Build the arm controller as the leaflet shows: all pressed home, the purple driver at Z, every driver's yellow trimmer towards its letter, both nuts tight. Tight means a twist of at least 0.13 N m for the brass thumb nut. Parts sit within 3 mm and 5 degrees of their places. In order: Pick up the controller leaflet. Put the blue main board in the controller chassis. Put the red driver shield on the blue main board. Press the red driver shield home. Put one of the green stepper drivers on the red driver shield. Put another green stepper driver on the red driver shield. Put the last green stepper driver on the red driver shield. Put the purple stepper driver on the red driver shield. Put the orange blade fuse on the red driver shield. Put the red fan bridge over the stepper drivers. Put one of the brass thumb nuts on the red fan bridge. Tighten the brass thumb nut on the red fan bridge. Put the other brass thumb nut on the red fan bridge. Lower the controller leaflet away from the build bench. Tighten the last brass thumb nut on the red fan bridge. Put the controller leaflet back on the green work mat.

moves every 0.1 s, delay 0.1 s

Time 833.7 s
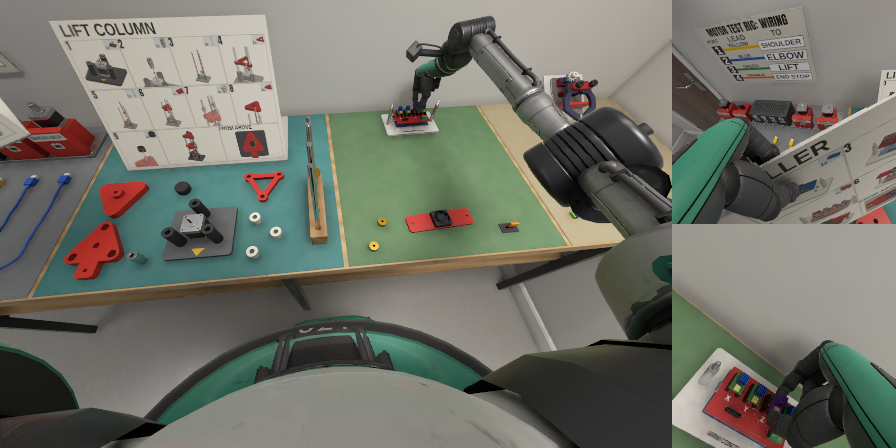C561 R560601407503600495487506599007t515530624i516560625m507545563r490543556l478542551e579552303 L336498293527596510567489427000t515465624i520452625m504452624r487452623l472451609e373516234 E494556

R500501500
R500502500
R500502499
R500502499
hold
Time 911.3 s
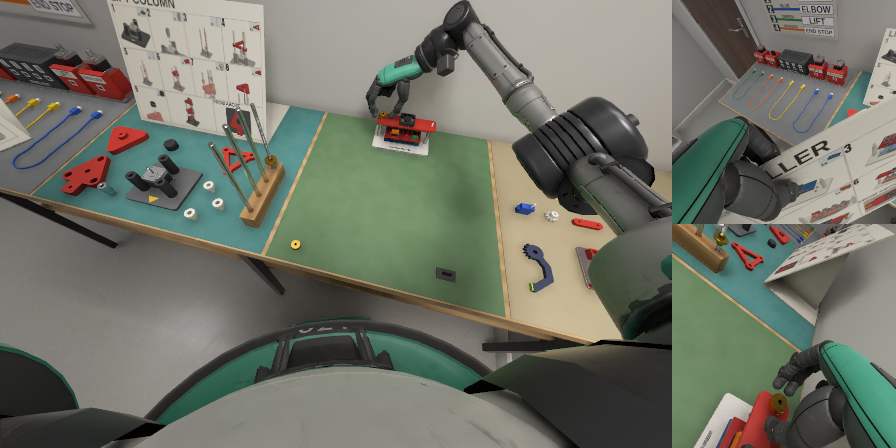C561 R532595390494600501403494525022t515528624i524565625m507565625r490540566l479539560e574550306 L336498294527596510567489427000t515465624i520452625m504452624r487452623l472451609e373517234 E494556

R500500500500510499500t500506499i499497499m500497499r500500498l500500498
R501500499500521500500t501512497i499494498m499496498r500500497
R501500499500532500500t501512497r500500497l501500497
R500499499501539500500t502509498r500500497
R499499499501543501500t503510497m500498499r500500497l501501498e527505484
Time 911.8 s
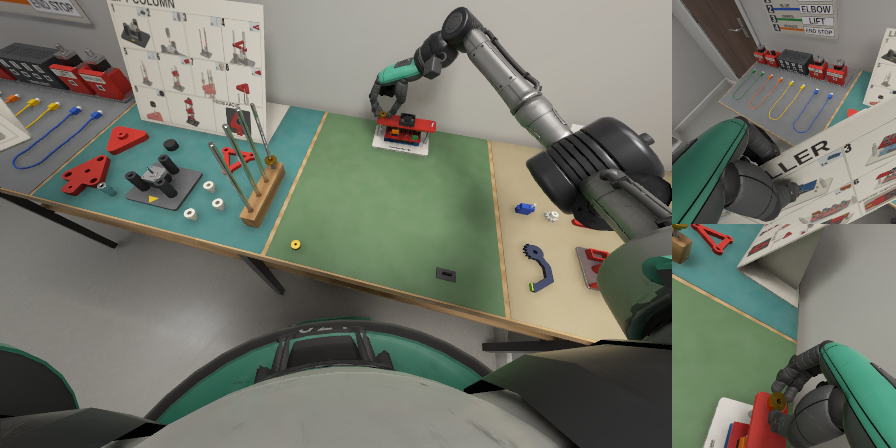C561 R532595391497600502419496558014t514532624i524562625m506560624r490540563l479539557e586556299 L336498294527596510567489427000t515465624i520452625m504452624r487452623l472451609e372517234 E494556

R499499499500544501500t503511497i498493498m500497499r500500497l501501498
R498500499500544501500t503512496r500500497l500500498
R498500500500544500500t504514496i498490497m500495499l500500498
R498499500500544500500r500501497l500500498
R498499501500545500500l500501498
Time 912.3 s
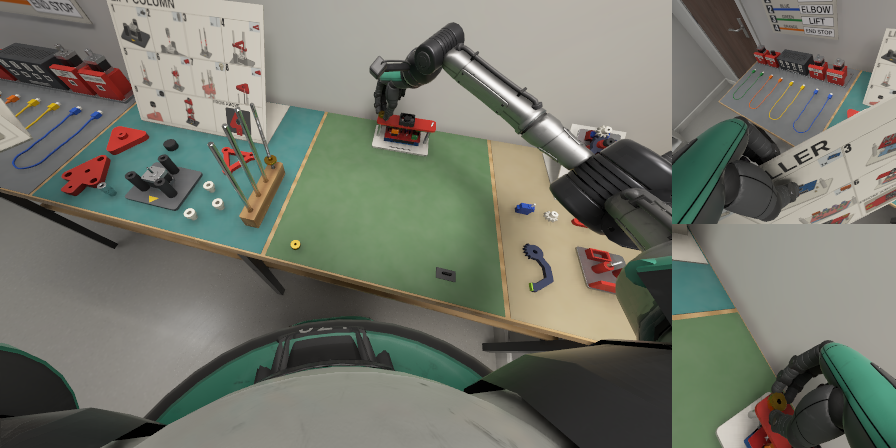C561 R532595390499600505487495599013t513532624i524562625m506559624r490540559l479540554e587558297 L336498294526596510567489427000t515465624i520452625m504452624r487452623l472451609e372517234 E494556

R498500501500545500500
R498500501500544499500
R498500501499544499500i499492498m500497499r499501499l500501499
R498500502499545500500e452490517
R498500502499545500500
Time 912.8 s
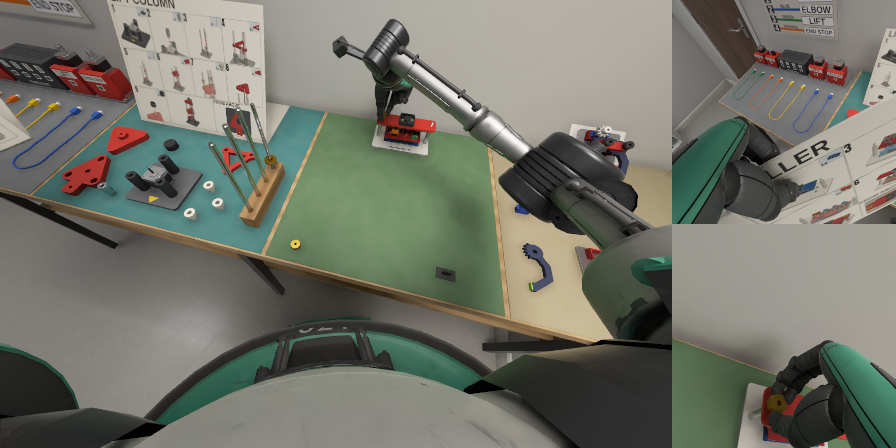C561 R532595391502600504564495576013t512531624i524560625m506559624r490542557l478542552e567558305 L336498294526596510567489427000t515465624i520452625m504452624r487452623l472451609e372517234 E494556

R498500502499543499500t507516495m500497498r500501499
R498500501499532499500
R499500501499520499500
R500500500499510500500
R500500499500504500500t508515495i498492497
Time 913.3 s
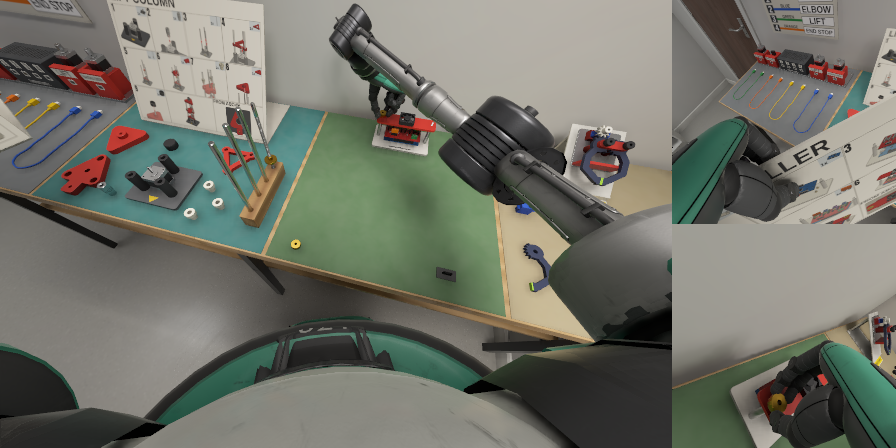C561 R532594391505600502596495528013t512532624i524561626m506560624r490543556l478542551e548550308 L336498293526596510567489427000t515465624i520452625m504452624r487452623l472451609e373517234 E494556

hold
hold
R500500500500500500500
hold
hold
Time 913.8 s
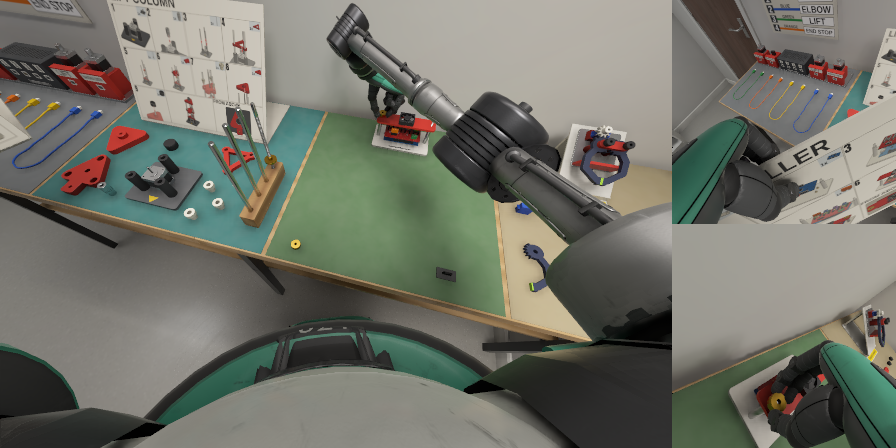C561 R532595391505600503596494527014t514532624i523562626m506559624r490543556l478542551e548551308 L336498293527596510567489427000t515465624i520452625m504452624r487452623l472451609e373517234 E494556

hold
Rt505513496m500497499
Rt502505499i499496499m500499500
Rt500499500i500501500m500501500
Rt500499500
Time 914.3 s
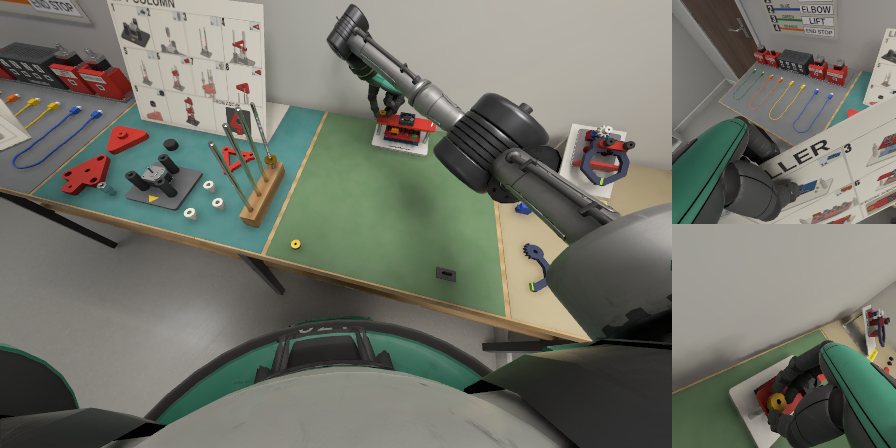C561 R532595391505600504596494527015t514531624i523562626m506559624r490543556l478542551e548551308 L336498294527596510567489427000t515465624i520452625m504452624r487452623l472451609e373517234 E494556

Rt501499500i500502500m500502500
Rt501499500i500503500m500503500
Rt501496500i500505500m500505500r500500501
Rt501494500i500506500m500508501r500497503l500500503
Rr500498506l501498505
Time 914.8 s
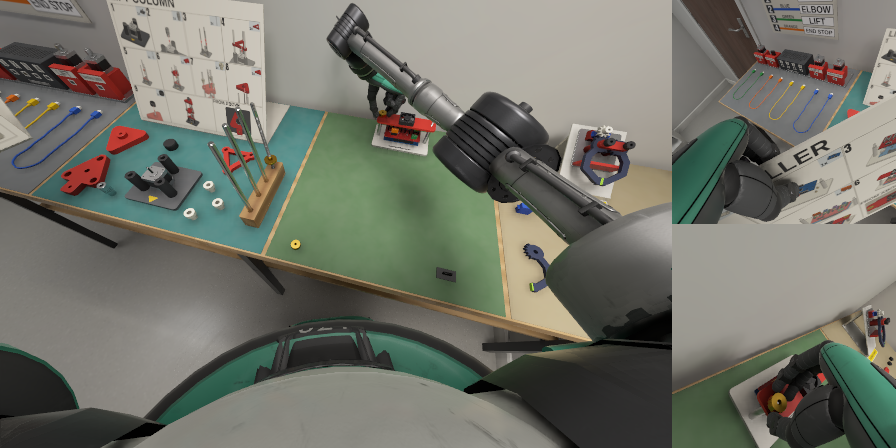C561 R532595391505600503596494527024t515527624i523567626m506565624r490542556l478542551e548550308 L336498294527596510567489427000t515465624i520452625m504452624r487452623l472451609e373517234 E494556

Rr500499504l500499503
R501500500500499500500m501501500r500500503l501498504
R501498500499491500500r500500502
R501496499499479500500r500500502l501499503
R501495499499466500500r500500502l500500502
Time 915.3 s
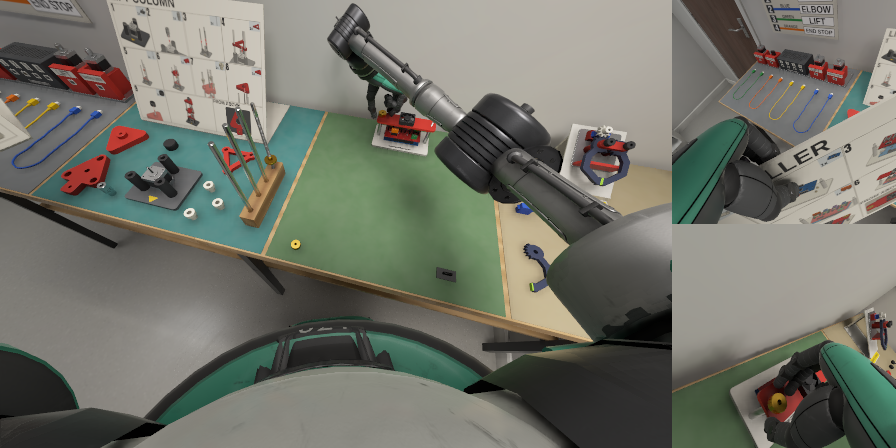C561 R532594391505600503593494536032t515523624i523570626m506570625r490540563l479539558e554553307 L336498293527596510567489427000t515465624i520452625m504452624r487452623l472451609e373517234 E494556

R502496499499455500500r500500502
R502497499500450501500r500500502l500500501e558511485
R501498499500449501500r500500502
R501499499500449501500
R501500499500449501500
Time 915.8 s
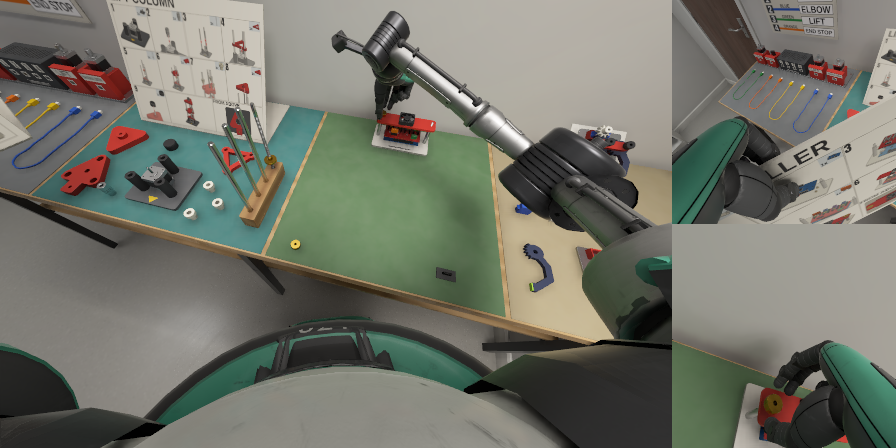C561 R532593390502600505533495594032t515523624i523570626m507570625r490540566l479539559e581559300 L336498294527596510567489427000t515465624i520452625m504452624r487452623l472451609e372517234 E494556

R501500500500448501500
R501499500500449501500
R502499501500451502500e510489499
R502498501500452502500
R502498502500453502500
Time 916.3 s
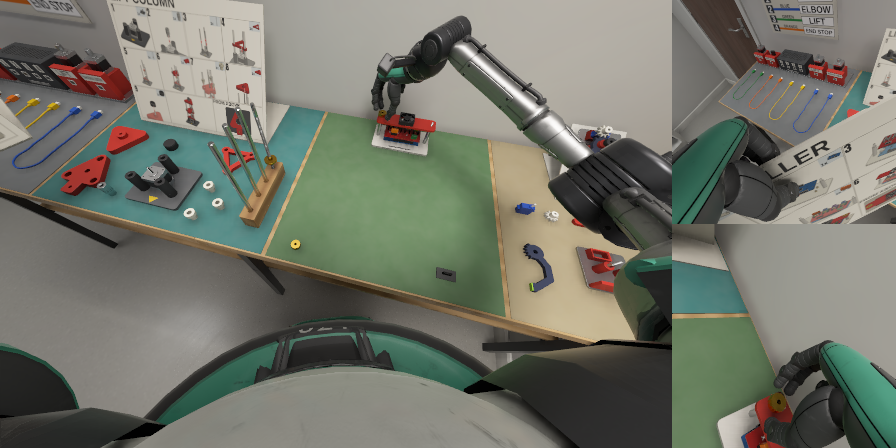C561 R532593390498600504443496582032t515523624i523570626m507570625r490540566l479539560e589555297 L336498294526596510567489427000t515465624i520452625m504452624r487452623l472451609e372517234 E494556

R501502502500453501500
R500503501500460501500 Lr501502499
R499503500500473501500
R499502500500486501500
R500501499
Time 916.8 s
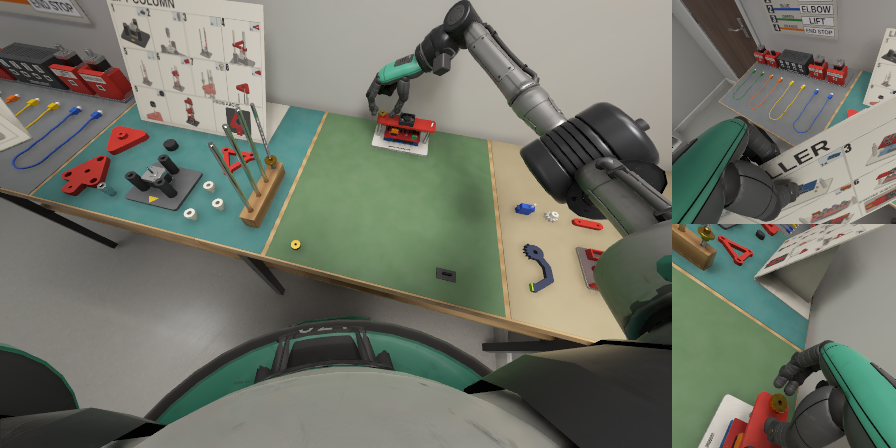C561 R532594390495600501404495527032t515523624i523570626m507570625r490540566l479539560e575550305 L336498294526596510567489427000t515465624i520452625m504452624r488452623l472451609e373517234 E494556

hold
hold
hold
R501500501t500505500i500493500m500495500
R501500502t500510500i500489500m500489500
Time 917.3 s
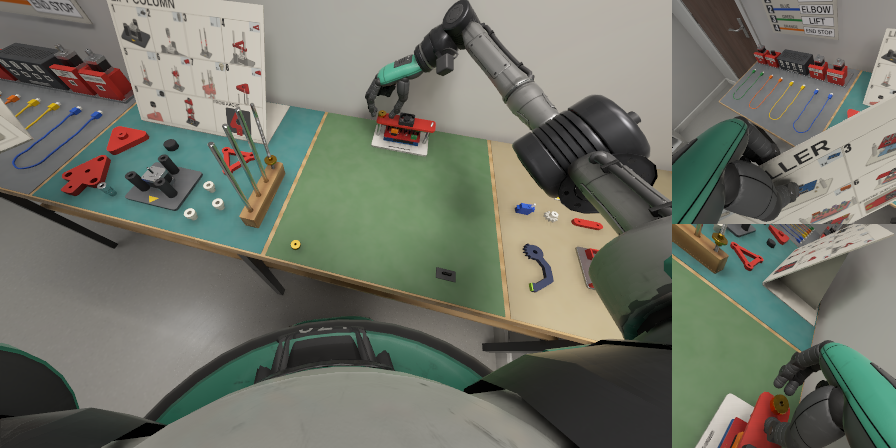C561 R532595390495600501403494525031t515523624i523570626m507569625r490540566l479539560e574550306 L336498294527596510567489427000t515465624i520452625m504452624r488452623l472451609e373517234 E494556

Rt500502500i500498500m500499500
R500500500500501500500t500508499i500496499m499497499r500500498l500500499
R501500500500510499500t501512497i499495498m499495498r500500497l501500497
R501501500500521499500t501516495i499492497m500492497r500500497
R501500499501532500500t501512496i499493498m500495498r500500497l501501497e536513482
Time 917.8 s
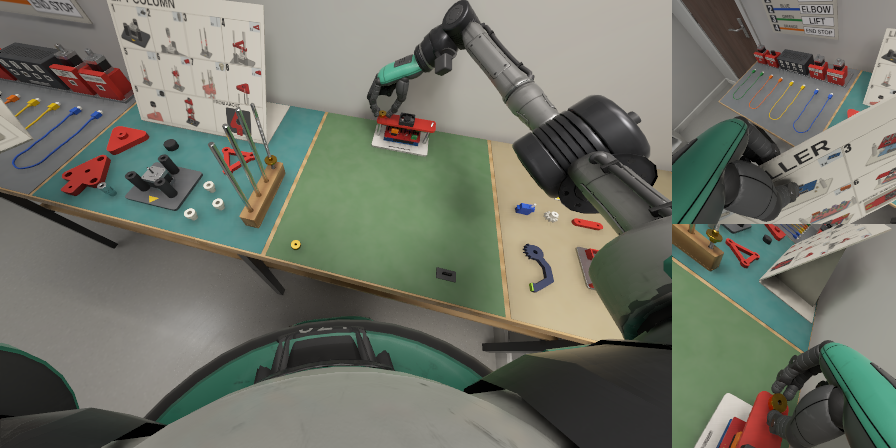C561 R532595391496600501407496535015t515532624i524562625m506562625r490540564l479539558e579552303 L336498294527596510567489427000t515465624i520452625m504452624r488452623l472451609e373517234 E494556

R500500499501540500500i499493498m500495498r500500497
R500500499500543501500t502512497r500500497l500500498
R500500499500544501500i499492498m500494498r500500497l500500498
R500500499500544501500l500500498
R500500500500544500500t502512496r500501497l500501498
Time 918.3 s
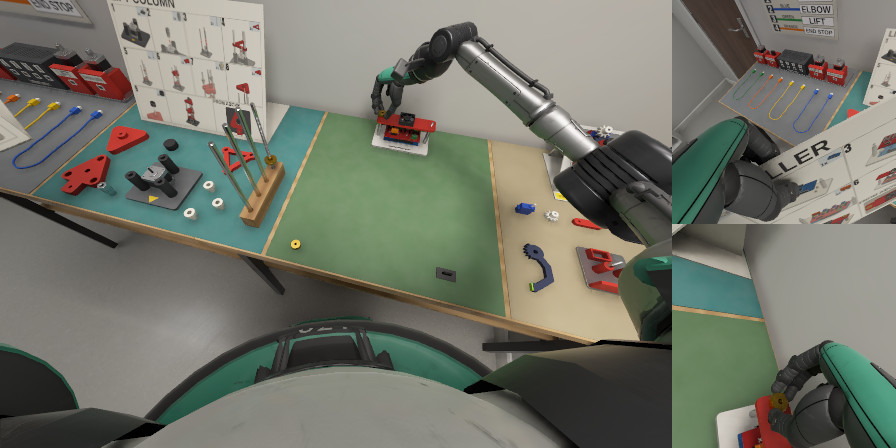C561 R532595391498600504456495590014t515533624i524562625m506562625r490540559l479540554e591555296 L336498294527596510567489427000t515465624i520452625m504452624r488452623l472451609e373517234 E494556

R499500500500544500500
R499500500500544500500
R500500501500545500500r500501499l500501499
R500500501500545499500
R500500501499544499500e457495517
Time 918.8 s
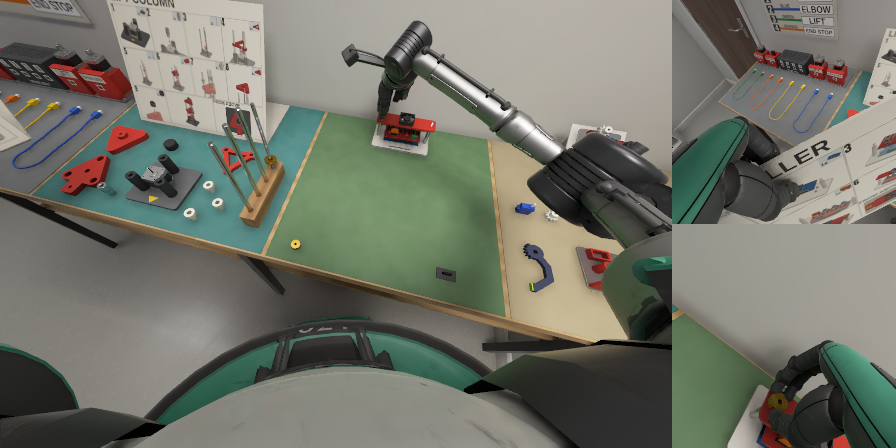C561 R532595391501600505536495593014t514532624i524561625m506561624r490541557l478541552e577558302 L336498294526596510567489427000t515465624i520452625m504452624r488452623l472451609e373517234 E494556

R500500501499544499500t503514496i498494498r499501499l500500499
R500500501499545499500
R500500501499543500500
R500500500499533500500
R500500500499521499500
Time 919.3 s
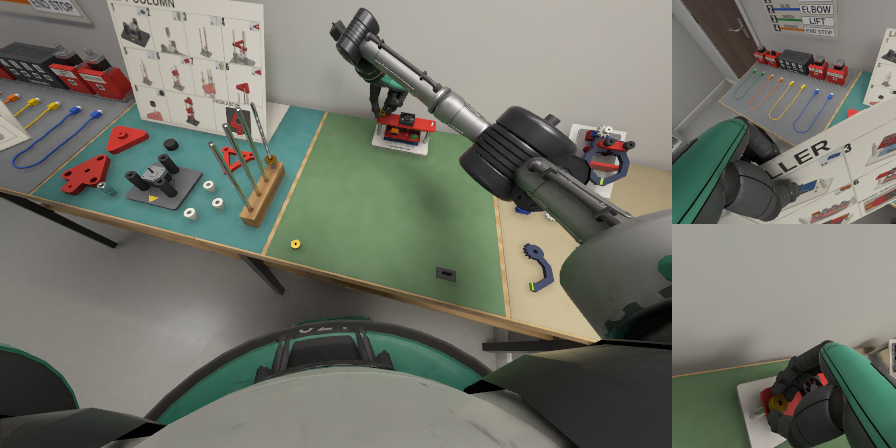C561 R532595391504600503592495539014t514532624i523560625m506561624r490542556l478542551e551551308 L336498293526596510567489427000t515465624i520452625m504452624r488452623l472451609e373517234 E494556

R500500500500510499500
R501500499500503500500t505513496i499495498m500495498r500501500
Rt505514496i499494498
hold
Rt503511497i499495499m500496499
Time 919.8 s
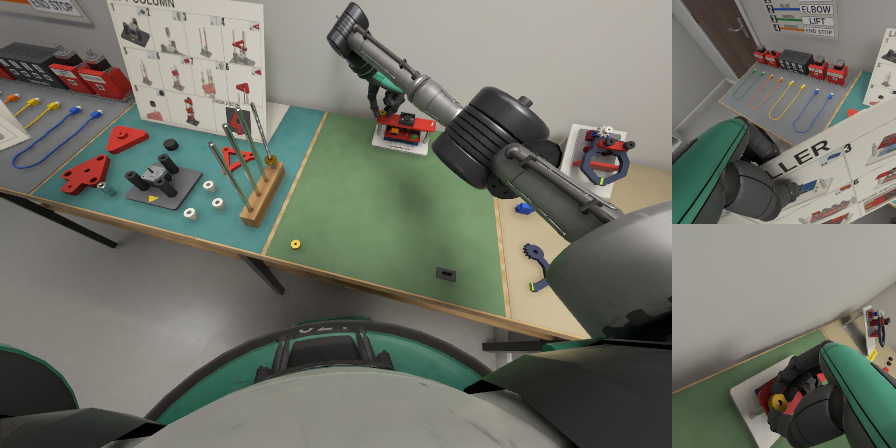C561 R532595391505600502596495527014t515532624i524561625m506561625r490543556l478542551e547549308 L336498293526596510567489427000t515465624i520452625m504452624r488452623l472451609e373517234 E494556

Rt501504499i500498499m500499499
Rt500499500i500501500m500501500
Rt500499500i500501500m500501500
Rt500498500i500502500m500502500
R500500500t500498500i500503500m500503500
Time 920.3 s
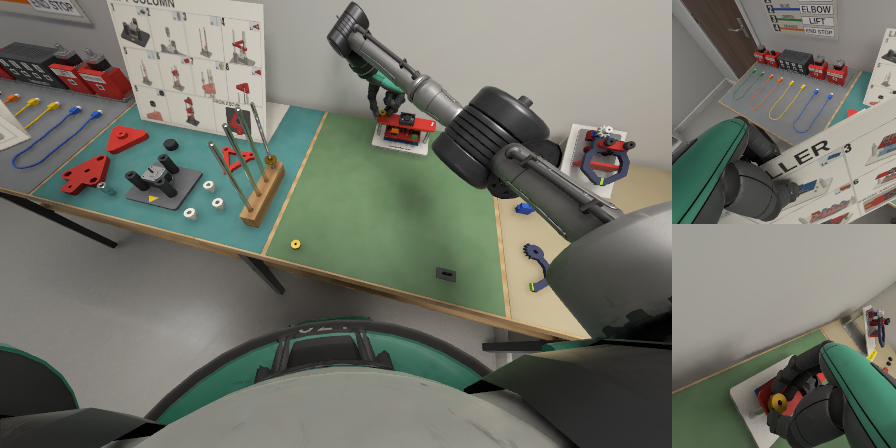C561 R532595391505600502596495527018t515530624i524562625m507563625r490543556l478542551e547549308 L336498293527596510567489427000t515465624i520452625m504452624r488452623l472451609e373517234 E494556

Rt500494500i500506500m500506500r500499501l500499501
Ri500506500r500500503
Rm500504500r500498505l501498505
Rr500499503l501499504
R500500500500498500500r500497504
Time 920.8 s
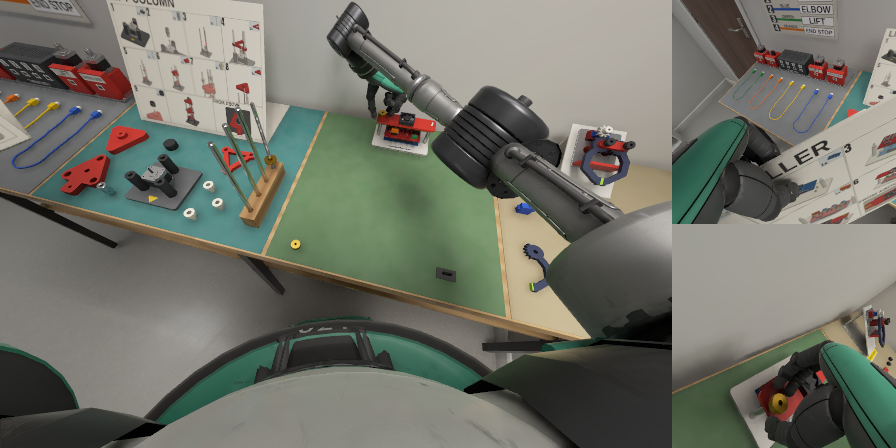C561 R532595391505600502596495527030t515524624i524569625m507569625r490541560l478540554e547549308 L336498293527596510567489427000t515465624i520452625m504452624r488452623l472451609e373517234 E494556

R501498500500488500500r500498504l500500502
R502496500500476500500
R502496499500464500500l500500502e553515493
R502496498500454500500r500501501e559511490
R502497498499450501500r500501501l501500502e558508485
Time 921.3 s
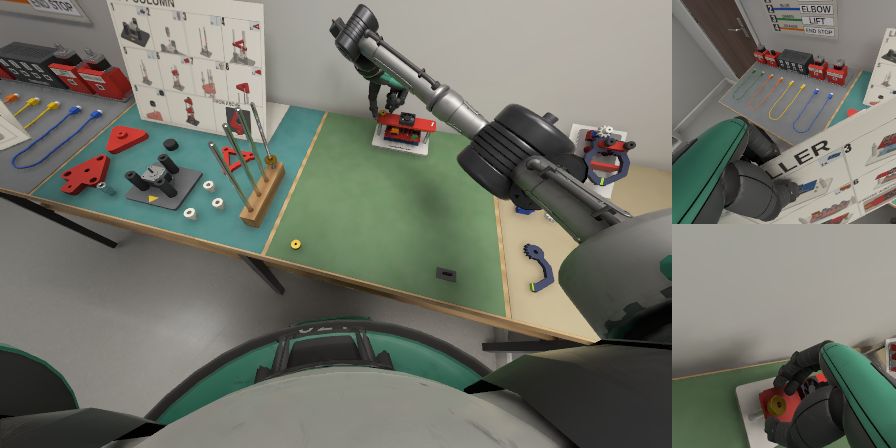C561 R532593391505600504576494564031t515524624i524569625m507570625r490539564l478539557e568555305 L336498293527596510567489427000t515465624i520452625m504452624r488452623l472451609e373517234 E494556

R501498499499449501500r500501501
R500500499500449501500
R500500499500449501500r500500501l500500501
R502499500500450501500
R502499501500451501500
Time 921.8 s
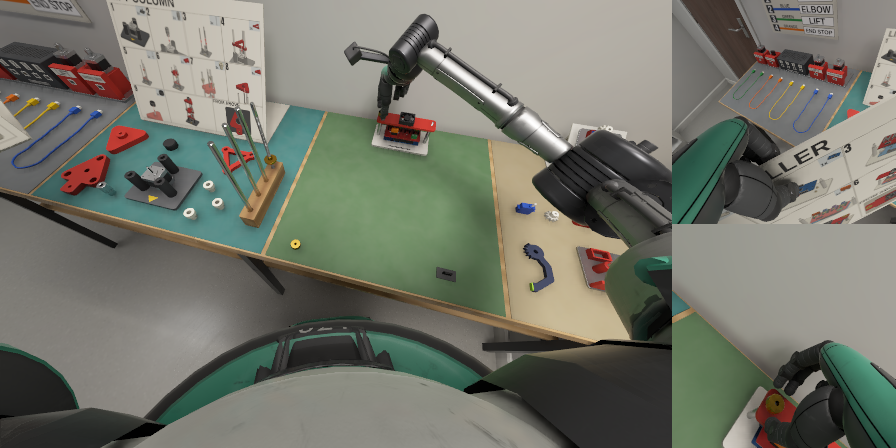C561 R532593390501600504491496600031t515524624i524569625m507570625r490540566l479539559e589556297 L336498293527596510567489427000t515465624i520452625m504452624r488452623l472451609e373517234 E494556

R502499501500453502500e509489499
R502498502500454502500
R502499502500455502500
R500502502500455501500
R500503501500460501500
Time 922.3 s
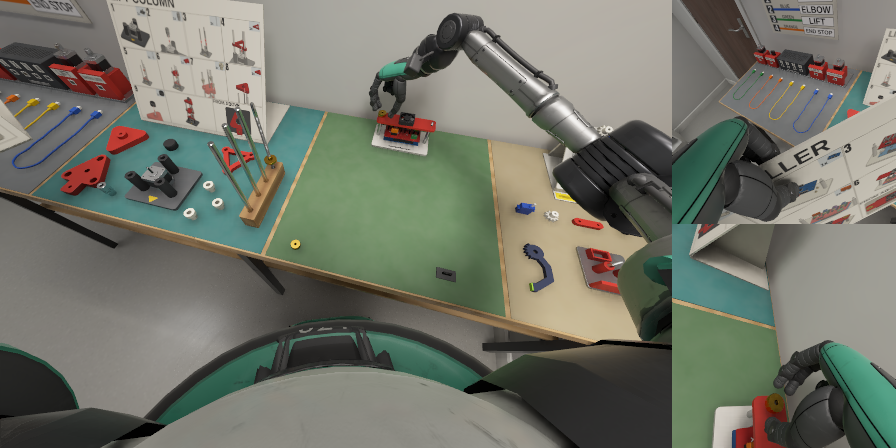C561 R532593391497600502418496557031t515524624i524569625m507570625r490540566l478539560e583552302 L336498293526596510567489427000t515465624i520452625m504452624r488452623l472451609e372517234 E494556

R499503500500473501500
R500503499501486500500
R501501499500494500500
hold
hold
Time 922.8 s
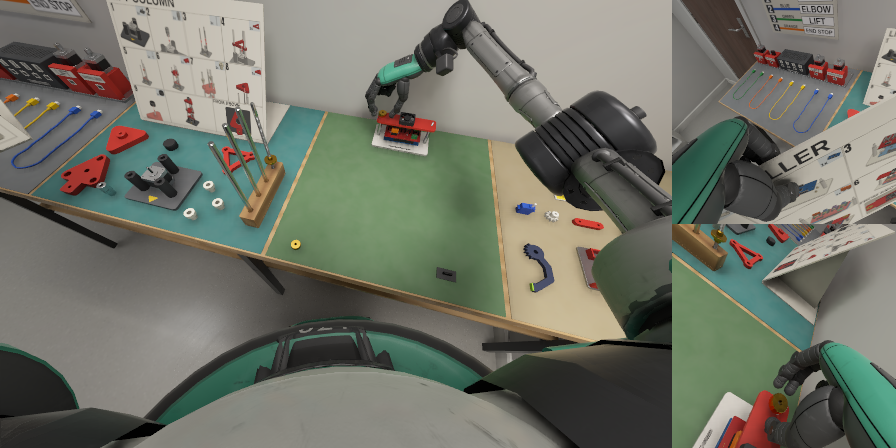C561 R532594391495600501403495524031t515524624i524569625m507570625r490540566l478539560e574548306 L336498293527596510567489427000t515465624i520452625m504452624r488452623l472451609e373517234 E494556

hold
R500500501t500504500i500496500m500496500
Rt500510500i500490500m500491500
Rt500502500i500499500m499500500
R500500500501502500500t501507498i499497499m500498499r500500498l501500499
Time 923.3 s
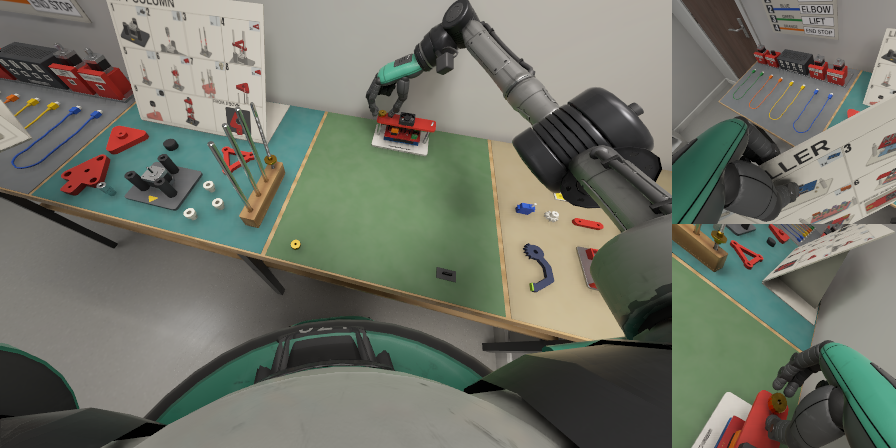C561 R532595391495600501403495525019t515530624i524563625m507564625r490540566l478539560e574548306 L336498293527596510567489427000t515465624i520452625m504452624r488452623l472451609e373517234 E494556

R500500500501510500500t500502500i500496500m500496500r500501500l501500500
R501500500500521500500t500498501i500496501m500497501r500500501
R500500499500532500500i500502500m500497501r500500501
R500500499500540500500t501503499i499498499m500500499e534506482
R500499498500543501500t501511497i499494498m500496498r500500497l500500498
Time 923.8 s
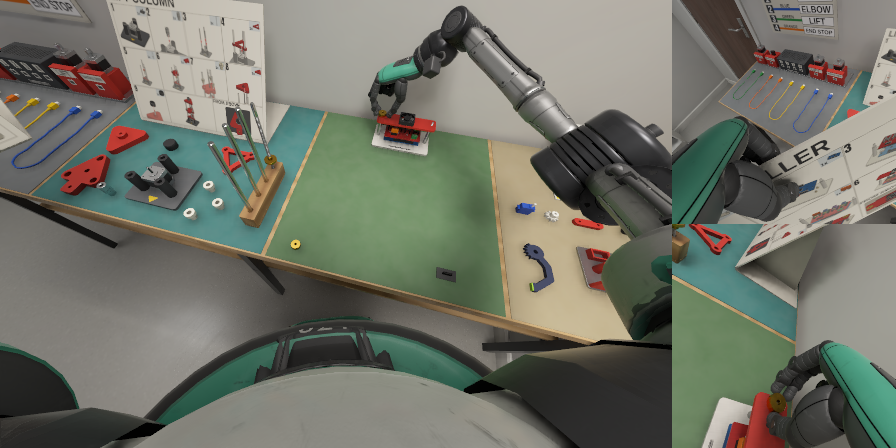C561 R532595391497600503419496558019t515528625i524563625m506562625r490540566l479539559e587553299 L336498293527596510567489427000t515465624i520452625m504452624r488452623l472451609e373517234 E494556

R499499498500543501500t501516496i499491498m500494498
R499500499500544500500t502515496i499491498m500494498r500500497l500500497
R499500500500544500500r500500497
R499500500500544500500m499493497r500500497l501501498
R499500500500545500500t504514496i498492497r500500497l501501498
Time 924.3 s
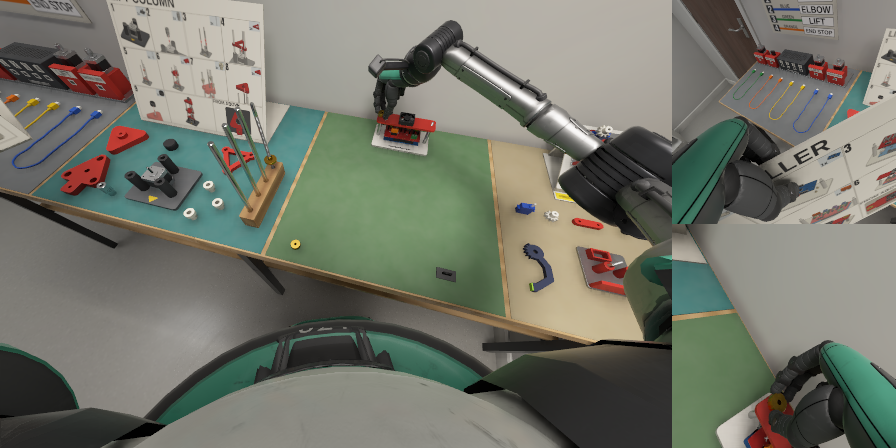C561 R532595391499600505487495599014t514532624i524561626m507561624r490540562l479540556e588554298 L336498293527596510567489427000t515465624i520452625m504452624r488452623l472451609e373517234 E494556

R499500500500545500500r500500497l500501498
R499500501500545500500
R499500501499545500500m500495498r500501497l500500498e457495517
R499500501499544499500
R499500501499544499500l500501498
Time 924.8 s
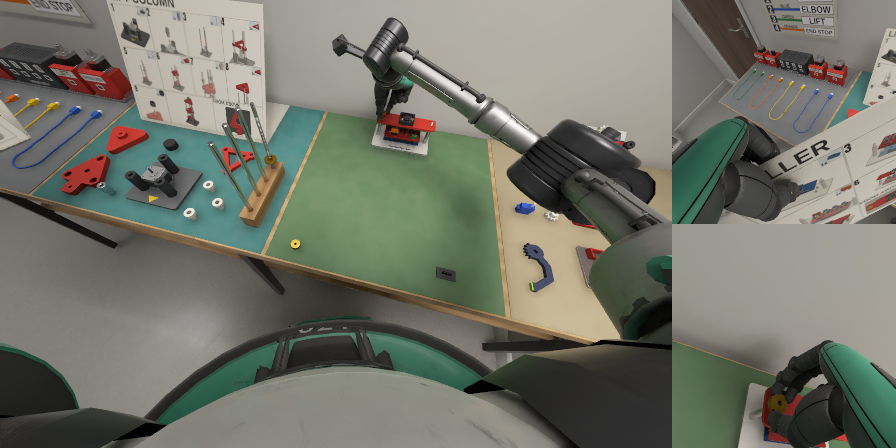C561 R532595391502600505565495576014t513531624i524560625m506560624r490540558l479541553e569554306 L336498293526596510567489427000t515465624i520452625m504452624r488452623l472451609e373517234 E494556

R499500501499543500500
R499500501499533500500t505515495r500501499l500501499 Lt503479492i499516493r500501499
R500500500499521499500
R500500500499510499500
Rt506515496r499501499
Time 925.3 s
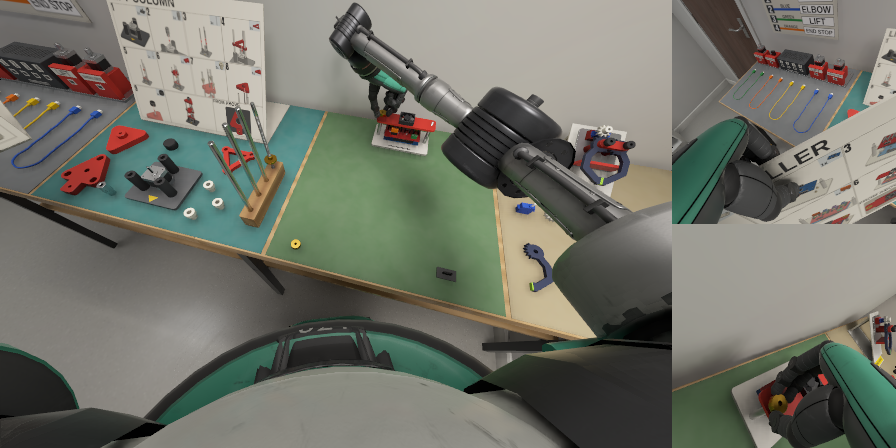C561 R532595391505600502596495528014t513531624i524560625m506560624r490542556l478542551e548548309 L336498293526596510567489427000t515465624i520452625m504452624r487452622l472451609e373517234 E494556

hold
hold
R500500500500500500500
hold
hold
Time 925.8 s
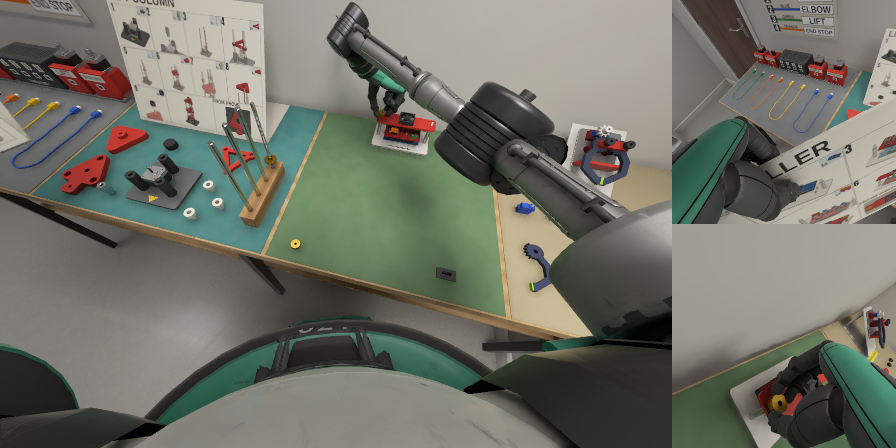C561 R532595391506600503596494527014t514531624i524560625m506560624r490542556l478542551e548548309 L336498293527596510567489427000t515465624i520452625m504452624r487452622l472451609e373517234 E494556

hold
Rt505512496i499494498m500496498r500501500
Rt502505499i500498499m500498499
Rt500499500i500501500m500501500r500499500
Rt500499500i500501500r500499500
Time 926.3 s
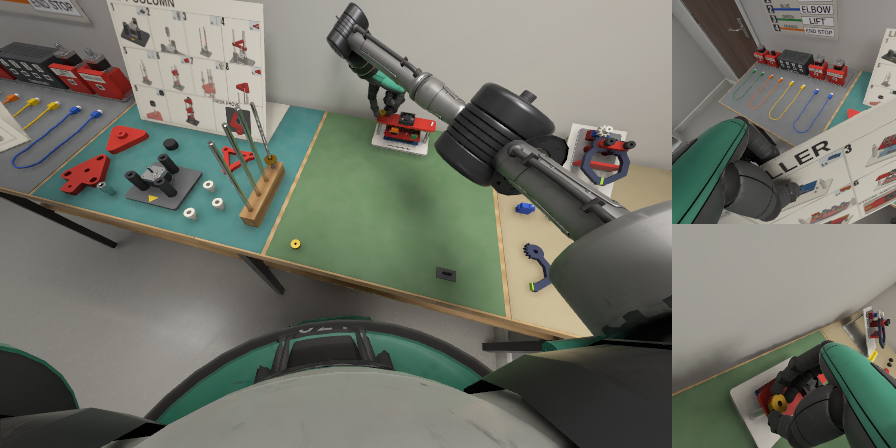C561 R532595391506600503596494527015t514530624i524560625m506560624r490543556l478542551e548548309 L336498293527596510567489427000t515465624i520452625m504452624r487452622l472451609e373517234 E494556

Rt500499500i500502500m500502500
Rt501498500i500503500m500502500
Rt501495500i500506500m500506500r500500501l500500501
Rt501495500i500507500m500507500r500500503l501498503
Rr500499504l501497504
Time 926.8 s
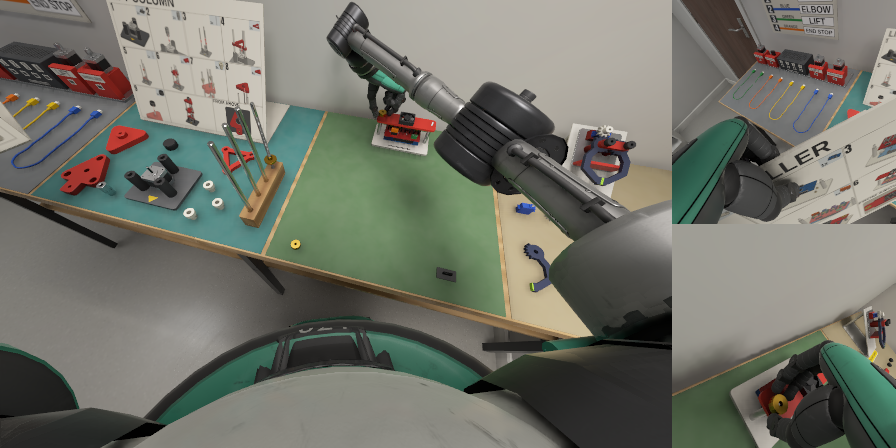C561 R532595391506600502596494527025t514526624i524565625m506566625r490542557l478542552e547548309 L336498293527596510567489427000t515465624i520452625m504452624r487452622l472451609e373516234 E494556

Rt501499500r500499507l500499504
R501500500500499500500r500499505l500500503
R501498500499490500500i500501500r500500504l500500503
R500496499499477501500r500500502
R501495499500464501500r500500502
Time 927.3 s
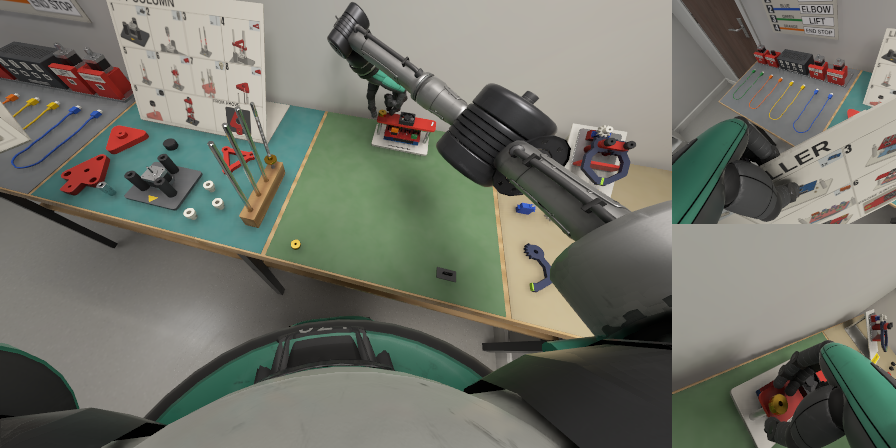C561 R532594391505600502592494538031t515524624i524570625m506569625r490540564l478540558e555551308 L336498293527596510567489427000t515465624i520452625m504452624r487452622l472451609e373516234 E494556

R502495499500455500500l501500501
R501497498500450500500e557507486
R501499499500449501500
R501499499500449501500l500500501
R501500499500449501500
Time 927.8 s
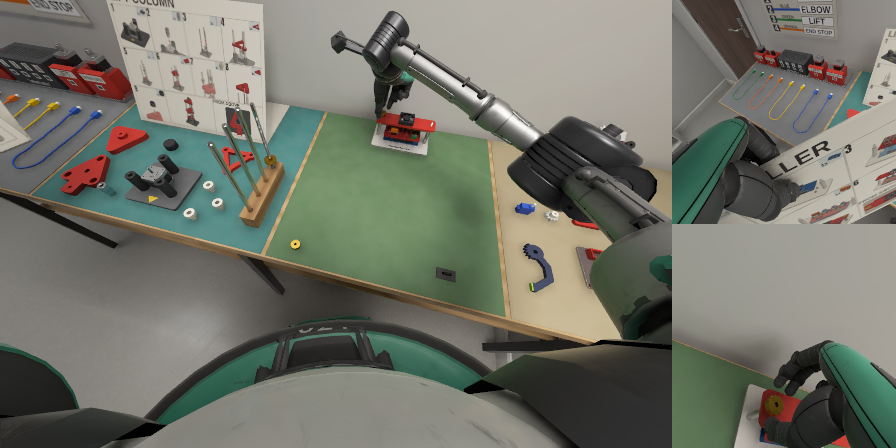C561 R532593391502600505531495595031t515524624i524570625m506570625r490540566l479539559e583555301 L336498294527596510567489427000t515465624i520452625m504452624r487452622l472451609e373517234 E494556

R502499500500449501500
R502499501500451501500e519493493
R502499501500453501500
R502498501500455502500
R501499502500455502500
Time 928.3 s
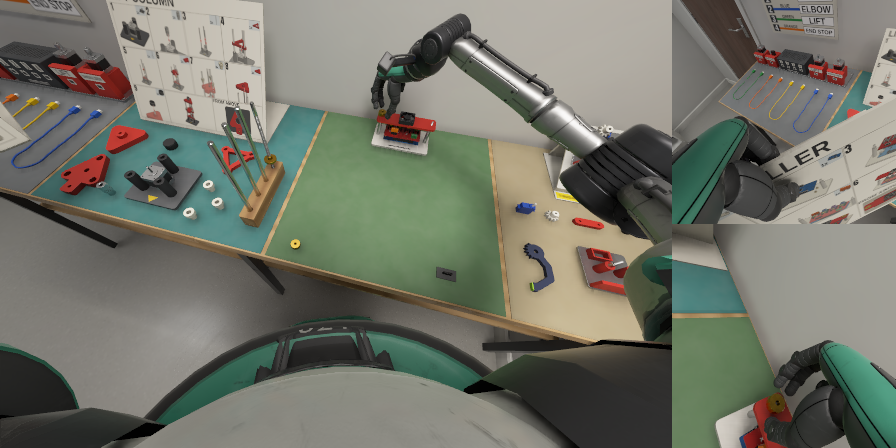C561 R532593391499600504443496582031t515524624i524570625m506570625r490540566l479539560e590552298 L336497293527596510567489427000t515465624i520452625m504452624r487452622l472451609e373516234 E494556

R501501502500454501500
R500502501500459501500
R499504500500472501500
R500504500500485501500
R501501499500494500500
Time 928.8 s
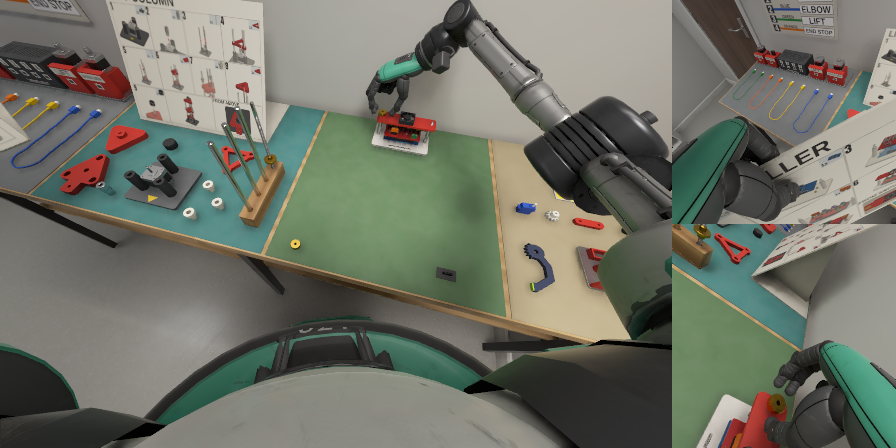C561 R532594391495600501404495528031t515524624i524570625m506570625r490540566l479539560e575548306 L336498293527596510567489427000t515465624i520452625m504452624r487452622l472451609e373516234 E494556

hold
hold
R501500500500500500500
hold
hold
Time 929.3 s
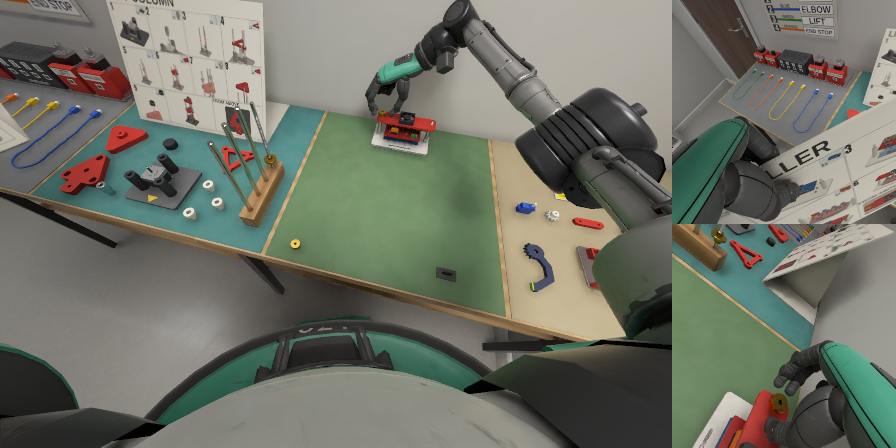C561 R532594391495600501403495525031t515524624i524570625m506570625r490540566l479539560e574548306 L336497293527596510567489427000t515465624i520452625m504452624r487452622l472451609e373516234 E494556

R500500501t500504500i500497500m501497500
R500500502t500510500i500491500m501491500 Lm501506497r499500500
Rt500505500i500494501m500495501
R500500500500502500500t500505499i499499500m500499500r500500499l500500499
R500500500500510500500t501510497i499497498m500497498r500500497l500500497 Lt502479492m500507496
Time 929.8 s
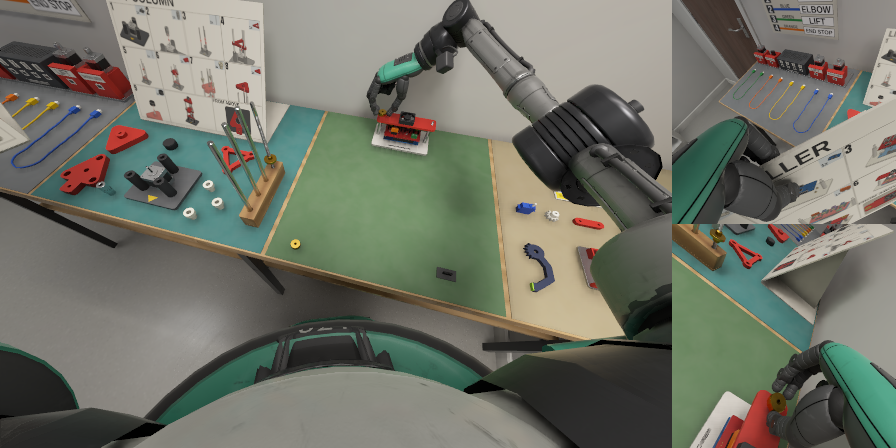C561 R532594392495600501403495525019t515530624i524564626m506563625r490540566l479539560e574548306 L336497293527596510567489427000t515465624i520452625m505452624r486452622l472451609e373516234 E494556

R500500499500520500500t501515495i499494497m500494497l501500497e529509487
R500499499500532500500r500500497
R499499498500540500500t502513496i499494499r500500497l501501498 Lt501479492m500505497r502504498
R498499498501543500500t503512497l501500498
R498499499501544501500t504512497r500500497l500500498
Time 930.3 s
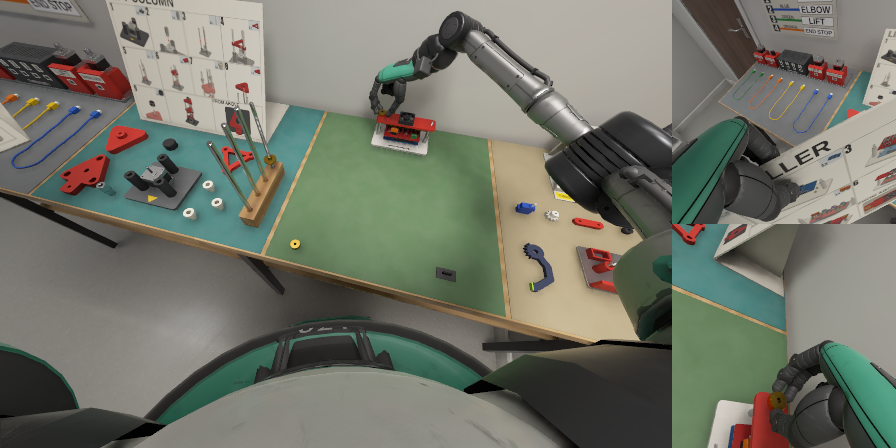C561 R532595391497600503429496571014t513533623i523563625m506560623r490540562l479540556e590552298 L336497293526596510567489427000t515465624i520452625m504452624r487453622l472451609e372516234 E494556

R498499500500544501500t504513496i499494498l500500498
R498500500500544500500r500501497l500500498
R497500501500544500500
R497500501500544500500t505513496r500501498l500501498 Lm501504498r500501499
R498500501500544500500e469500515
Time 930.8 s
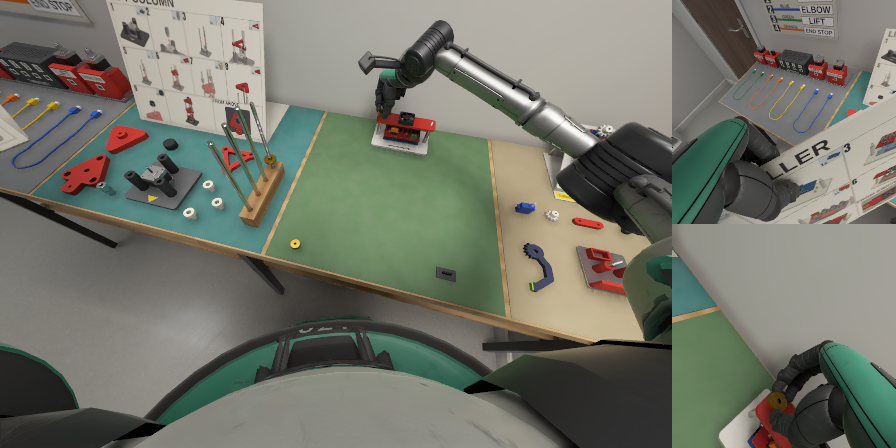C561 R532595391500600505504495600014t513533623i523562624m506560623r490541558l479540553e586553300 L336497293526596510567489427000t515465624i520452625m504453624r488453622l472451609e372516234 E494556

R498500502500545499500
R498500502500545499500t506514496r499501499l500501499 Lt502479492m500505496r500501500
R498500502499545499500
R499499503499545499500
R499499503499543499500
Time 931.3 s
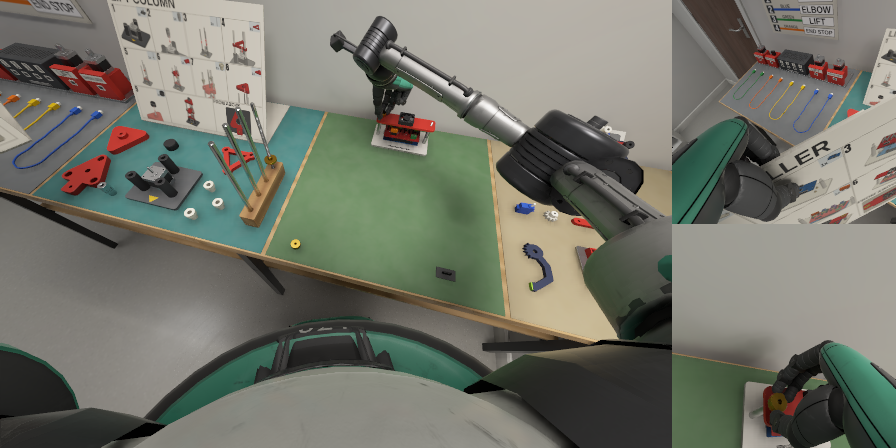C561 R532595392503600504576495565014t512532624i523562624m506560623r490542556l478542551e562552308 L336498294526596510567489427000t515465624i520452625m504452623r487453622l472451609e372517234 E494556

R499499501499532499500t507514496r500501499
R499499500500520499500 Lm501504498
R500499499500511500500
hold
Lm500506497
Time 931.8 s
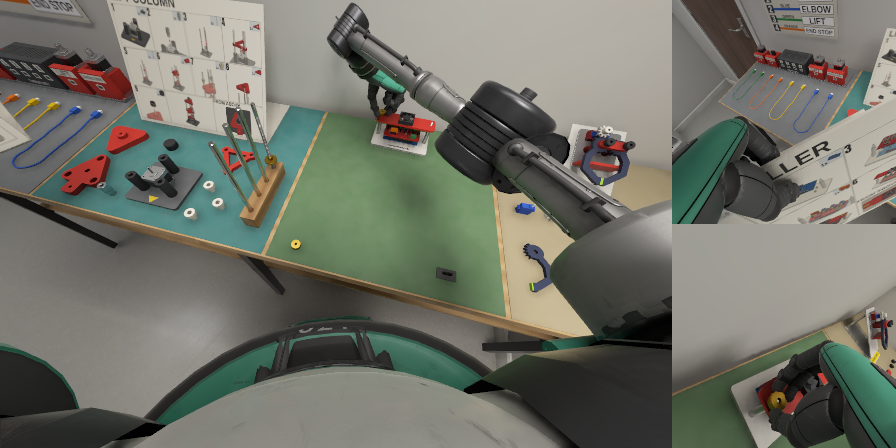C561 R532595392505600502596495527014t515533624i523564625m506561623r490543556l478542551e547547309 L336498293526596510567489427000t515465624i520452625m505452623r487453622l472451609e373517234 E494556

hold
Rt504509497i499494498
Rt501503500i500498500m500499500
Rt500499500i500501500m500501500
Rt500499500i500501500
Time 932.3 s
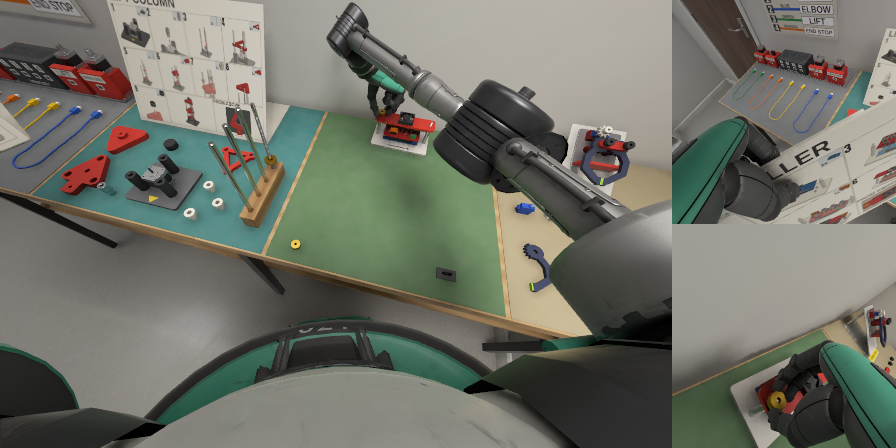C561 R532595392505600502596495527015t515532624i524564625m506561624r490543556l478542551e547547309 L336498293527596510567489427000t515465624i520452625m504452623r487453622l472451609e373517234 E494556

Rt500499500i500502500m500502500
Rt501498500i500503500m500503500
Rt501494500i500505500m500506500r500499501l500499501
Rt500494500i500503500m500505501r500499502
Rt500495500m500504501r500498506l501498505
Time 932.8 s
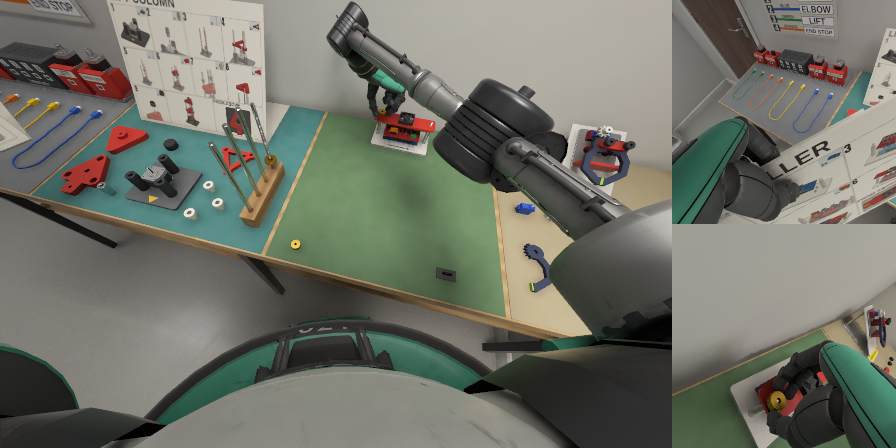C561 R532595392505600502596495527025t515528624i524569625m506566624r490542556l478541551e547547309 L336498294527596510567489427000t515465624i520452625m504452623r487453622l472451609e373517234 E494556

Rm500502501r500499505l501499504
R500499500500498500500l501498504
R500498500500488500500r500500502l501499503 Lt503478492m500505497r500499500
R501497499500476500500m500501500r500500502e541511499
R502496499500464500500r500500502l500500502
